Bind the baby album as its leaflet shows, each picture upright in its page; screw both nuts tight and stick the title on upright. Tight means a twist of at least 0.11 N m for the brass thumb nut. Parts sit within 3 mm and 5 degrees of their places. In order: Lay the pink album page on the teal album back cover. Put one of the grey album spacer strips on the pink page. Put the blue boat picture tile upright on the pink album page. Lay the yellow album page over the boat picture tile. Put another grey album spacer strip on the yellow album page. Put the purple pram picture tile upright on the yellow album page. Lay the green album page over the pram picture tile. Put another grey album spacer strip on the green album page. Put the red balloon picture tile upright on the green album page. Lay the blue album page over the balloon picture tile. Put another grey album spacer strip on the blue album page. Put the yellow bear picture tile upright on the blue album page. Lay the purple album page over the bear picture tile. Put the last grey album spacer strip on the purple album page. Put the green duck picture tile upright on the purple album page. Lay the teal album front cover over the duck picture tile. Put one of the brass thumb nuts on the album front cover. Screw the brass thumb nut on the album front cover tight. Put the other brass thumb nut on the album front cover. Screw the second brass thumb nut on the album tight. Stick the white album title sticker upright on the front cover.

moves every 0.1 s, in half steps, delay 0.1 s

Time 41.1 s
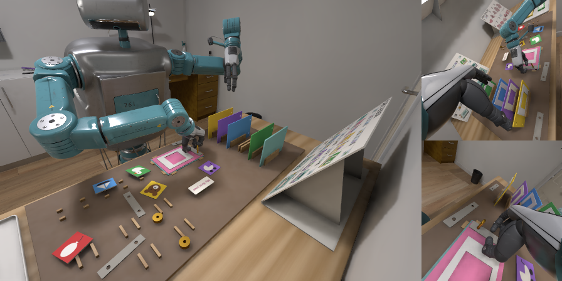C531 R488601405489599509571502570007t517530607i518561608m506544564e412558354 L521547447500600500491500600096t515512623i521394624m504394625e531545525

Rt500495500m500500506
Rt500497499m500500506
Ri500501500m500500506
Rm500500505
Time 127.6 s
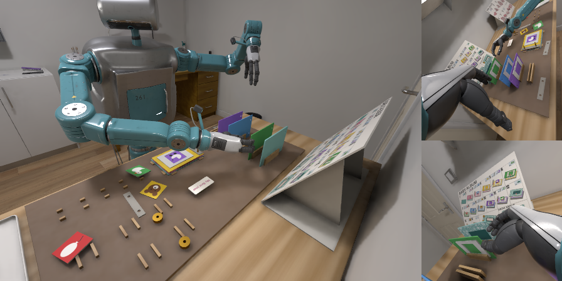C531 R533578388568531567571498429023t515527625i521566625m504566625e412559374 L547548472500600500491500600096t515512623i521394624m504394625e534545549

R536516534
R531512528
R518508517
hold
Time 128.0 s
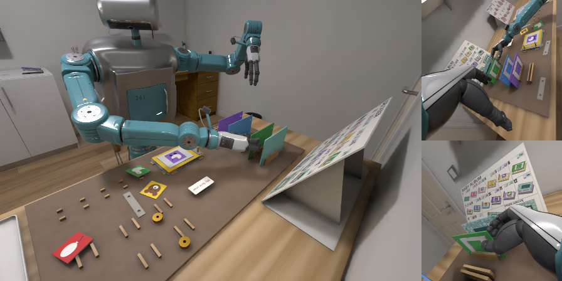C531 R540582395568531567571496430023t515527625i521566625m504566625e418562379 L547548472500600500491500600096t515512623i521394624m504394625e534545549

hold
hold
Rt500504500i500499501m500498501
Rt500506500i500497501m500496501
Rt500506500i500496500m500495500
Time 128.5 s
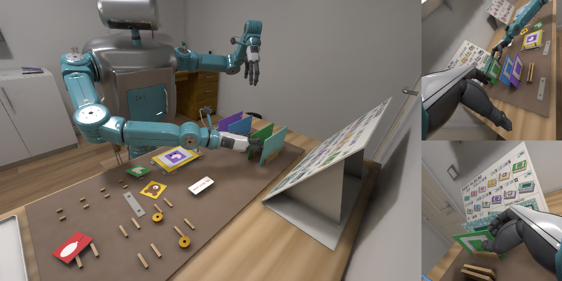C531 R540582395568531567571496429023t515528625i521566625m504566625e418563380 L547548472500600500491500600096t515512623i521394624m504394625e534545549

Rt500505500i500494500m500494500
Rt500505500i500494500m500494500
Rt500505500i500495500m500494500
Rt500505500i500494500m500494500
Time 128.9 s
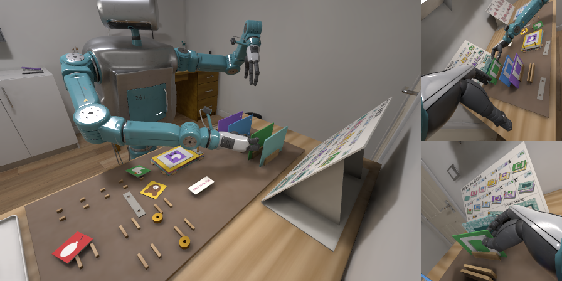C531 R540582395568531567571496429010t515535625i521560626m504559626e418563380 L547548472500600500491500600096t515512623i521394624m504394625e534545549

Rt500505500i500494500m500494500
Rt500501500i500494500m500499500
Rt500506498i500496498m500497498
R500496500t501515494i499492496m500495497
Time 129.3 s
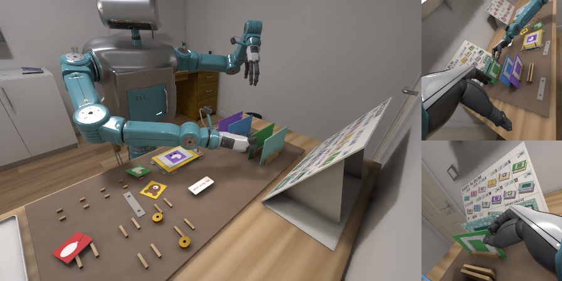C531 R540582395568531566571496429002t515537625i521555626m504555627e418563380 L547548472500600500491500600096t515512623i521394624m504394625e534545549

R500476500t502524490i499488494m501492496
R497452495t503524489i499486493
R476442477t503523490i499485493m501491495
R452444454
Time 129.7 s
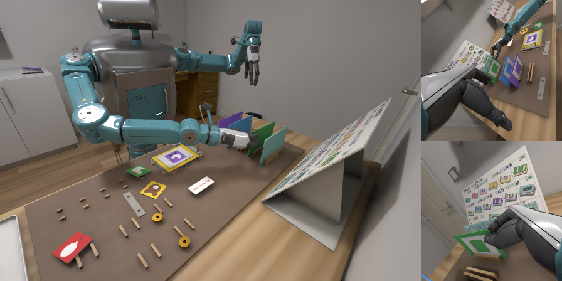C531 R540577394568531566571496429000t515540624i521555626m504554626e418562379 L547548472500600500491500600096t515512623i521394624m504394625e534546549

R435456437501500502500i499484493
R426466435505500504500m500492496
R425480448513500513500
R427492463522500519500
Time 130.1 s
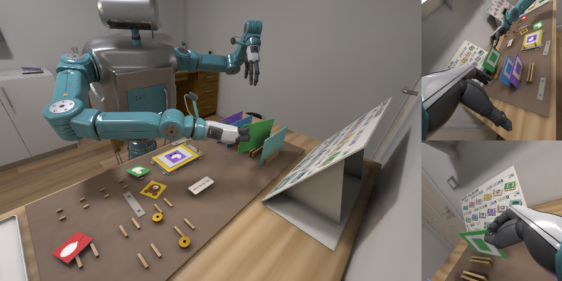C531 R527567382568531566570498429000t516542624i522554625m504553625e405556370 L547548472500600500491500600096t515512623i521394624m504394625e534545549

R437502478527500524500e449478482
R448508488528500525500e461478487
R455510495526502526500e470484490
R456516497527502528500e474490493
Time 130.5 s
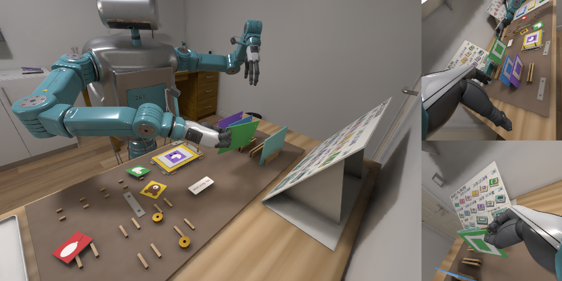C531 R514566377563530571568522430000t516541624i523554625m504553625e394551366 L547548472500600500491500600096t515512623i521394624m504394625e534545549

R457512496527500528500
R457512499529500527500
R457514499528502525500
R456514497526502526500
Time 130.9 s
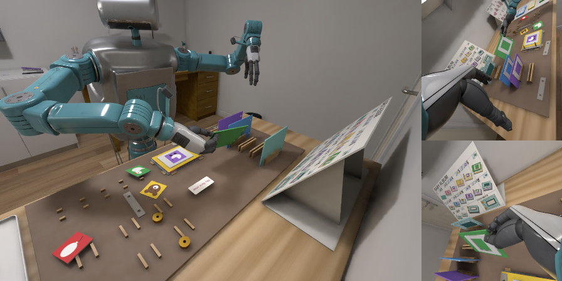C531 R504569376558527576560549437000t516541624i523554625m504553625e389549365 L547548472500600500491500600096t515512623i521394624m504394625e534545549

R457514496526500526500
R457514496527500528500
R457514499529500527500
R457512499528502525500
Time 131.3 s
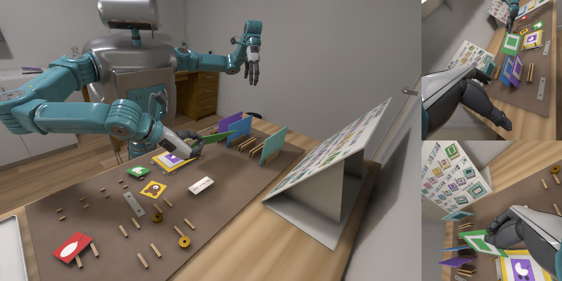C531 R495572376555523580549569446000t516541624i523554625m504553625e384548364 L547548472500600500491500600096t515512623i521394624m504394625e534545549

R456514497526502526500
R457514496526500526500
R457514496526500526500
R457514499528502525500
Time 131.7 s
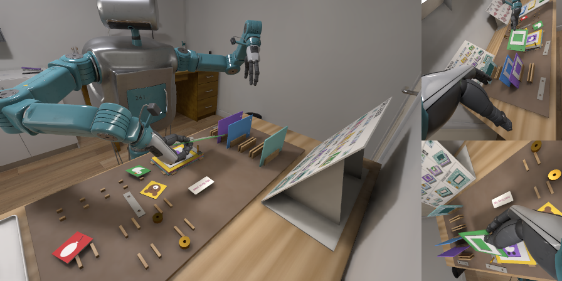C531 R485575375552517584530588464000t516541624i523554625m504553625e381548364 L547548472500600500491500600096t515512623i521394624m504394625e534545549

R457514499529502527500
R457514499527500528500
R456518497526500526500e493496500
R458522498525500525500
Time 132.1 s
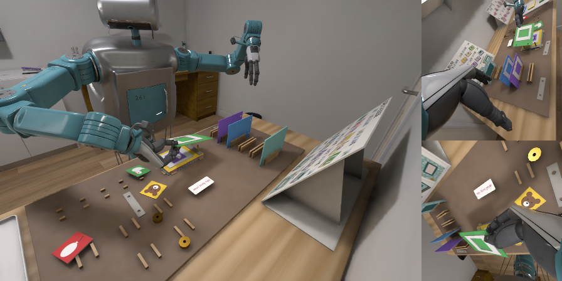C531 R475578375550510586511598483000t516541624i523554625m504553625e379548364 L547548472500600500491500600096t515512623i521394624m504394625e534545549

R470530497518500517500t504521491i497484493
R484540501511500510500
R494530501506500506500
R497510499
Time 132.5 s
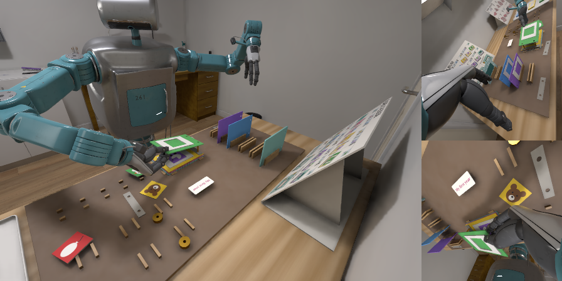C531 R469583374550505586498600495000t516541624i524553625m504553625e378549364 L547548472500600500491500600096t515512623i521394624m504394625e534545549

hold
hold
R498516501508502495500
R497530502517502489500
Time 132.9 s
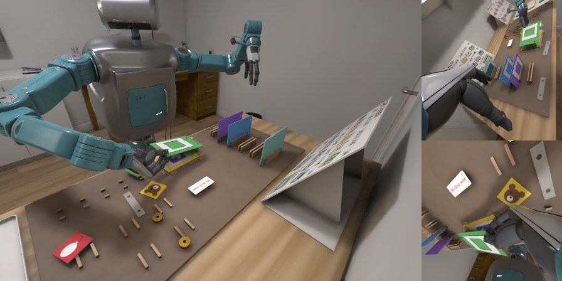C531 R468585375550503587497600498000t516541624i524553625m504553625e379550364 L547548472500600500491500600096t515512623i521394624m504394625e534545549

R497524499513502494500
R502508499
hold
R499500503498500501500i495484492
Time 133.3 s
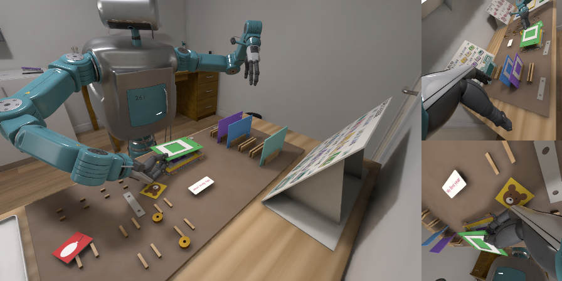C531 R468589375551495586501600505000t516541624i524553625m504553625e379554365 L547548472500600500491500600096t515512623i521394624m504394625e534545549

hold
R498500501498500501500
R497502499t504523490i492485492
R498502497498500501500
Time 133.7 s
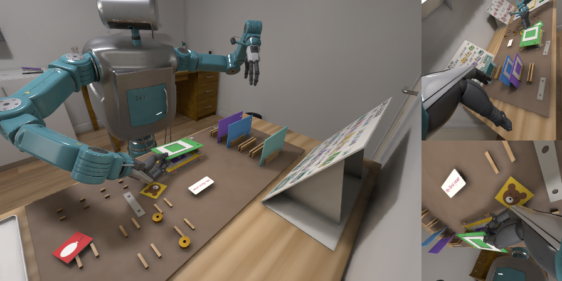C531 R468589375551497586500600504000t516540624i527550624m504553625e378554365 L547548472500600500491500600096t515512623i521394624m504394625e534545549

R501502497
R503500498499500503500t506523490i499487494
R503498501494500506500i501488495
R502496503489500509500
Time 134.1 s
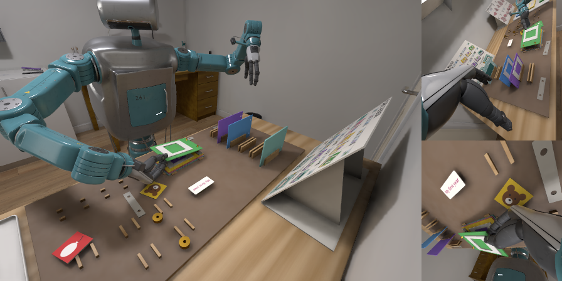C531 R468590374551498586498600503000t515540624i521552625m504553625e379554365 L547548472500600500491500600096t515512623i521394624m504394625e534545549

R500496504489500512500i498486493
R501496502490500511500
R501498502
hold
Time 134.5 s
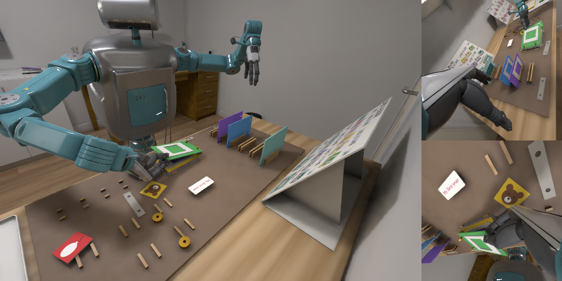C531 R468589375551509586491599495000t516540624i522552625m504553625e379551364 L547548472500600500491500600096t515512623i521394624m504394625e534545549

hold
Rt503518493i498489495m501494497
Rt501506498i499496498m500498499
Rt500499500i500501500m500501500
Rt500499500i500501500
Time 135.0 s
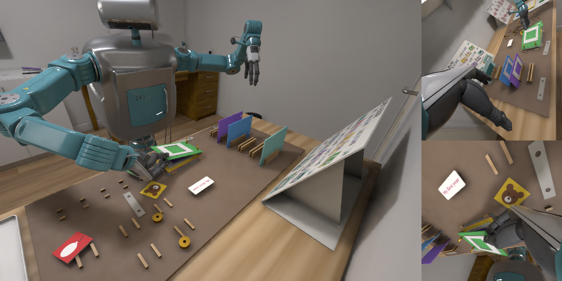C531 R468589375551509586491599495000t516540624i522552625m504553625e379550364 L547548472500600500491500600096t515512623i521394624m504394625e534545549

Rt500498500i500502500m500502500
Rt500498500i500502500m500503500
Rt500496500i500505500m500505500
Rt500496500i499505500m500505500
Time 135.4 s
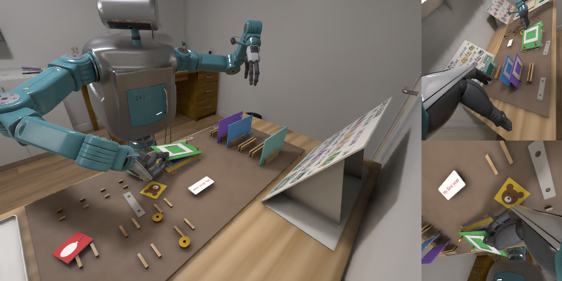C531 R468589375551509586491599495004t516537624i523555625m504556625e379550364 L547548472500600500491500600096t515512623i521394624m504394625e534545549

hold
hold
R500500500498500501500
R500502500494500506500
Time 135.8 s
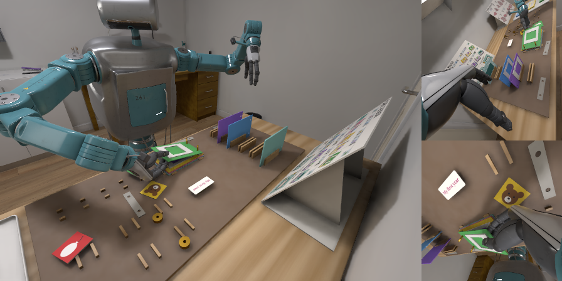C531 R468589375551509586491599495011t516533624i522560625m504560625e379550364 L547548472500600500491500600096t515512623i521394624m504394625e534545549

R500502500489500512500i500501500
R499504503483500518500
R499506503479500523500
R500506500475500525500t499500500
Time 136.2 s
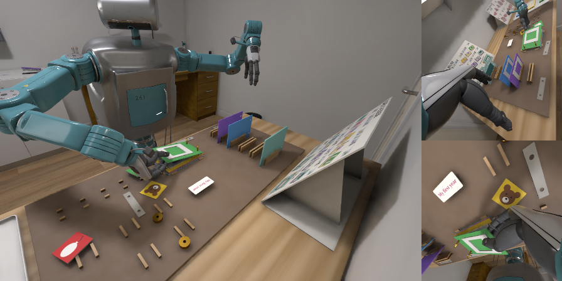C531 R468591375549522584481597485012t516533624i522561625m504560625e380548364 L547548472500600500491500600096t515512623i521394624m504394625e534545549

R500506500475500525500
R498506501479500523500
R494504499481500519500e516474499
R486502490489500512500
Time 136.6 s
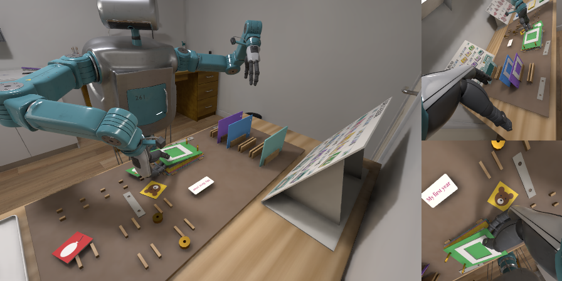C531 R467593375544544578465589470012t515533624i522561625m504560625e384543364 L547548472500600500491500600096t515512623i521394624m504394625e534545549

R478494483494500506500
R476466480
R482438483
R487438487
